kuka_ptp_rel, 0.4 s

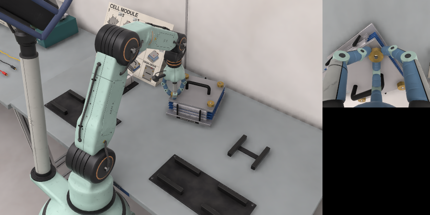R joints -7 13 98 -2 59 -34, 457 58 94, 0 0 -100, 74 67 0, 23, tips 0 -20 146, 17 9 147, -17 10 147. Torso joints 169. Base. Camera -404 -634 991, 56 50 -66, 65 -76 -2

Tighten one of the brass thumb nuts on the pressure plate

PTP_REL {A1 0.01, A2 0.10, A3 -0.14, A4 0.03, A5 0.12, A6 47.36}
GRIP(8.6)
